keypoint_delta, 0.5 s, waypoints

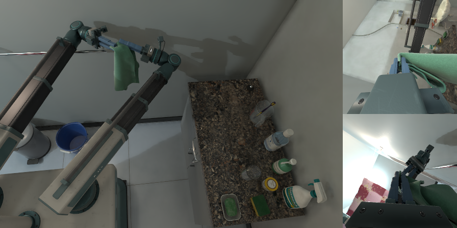R -161 719 693, -94 -26 20, -18 92 34, 5. L -195 729 675, 79 -21 -58, 2 95 -32, 8. Camera 2075, 7 90 44, 100 -7 0

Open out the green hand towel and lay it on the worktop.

R500500499499506501501496498 L500500500500493501500502498
